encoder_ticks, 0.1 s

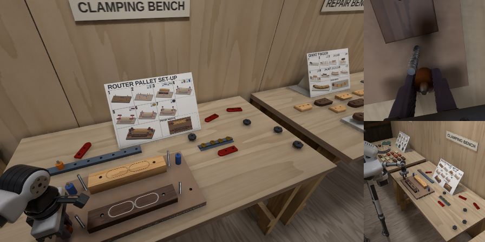R joints -96 89 88 126 90 92 58, 571 214 41, 1 1 -100, -100 -4 -1, 23. Torso joints 554. Base. Head -18 36. Camera 253 -28 582, 77 -26 -58, -32 -95 0
960,3061,3049,3477,3073,3094,2704,23,554,0,0,2048,1838,2453

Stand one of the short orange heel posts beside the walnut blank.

961,3060,3052,3476,3075,3094,2703,44,554,0,0,2048,1838,2453
